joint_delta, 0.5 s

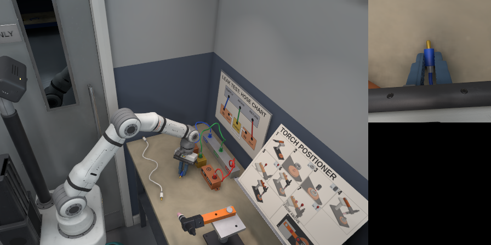R joints -16 38 89 -9 68 -25, 587 119 860, -20 -21 -96, -72 70 0, 15. Torso joints 407. Camera 261 -825 1975, 25 74 -62, 95 -30 4

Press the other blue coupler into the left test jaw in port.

R497468522513457505486
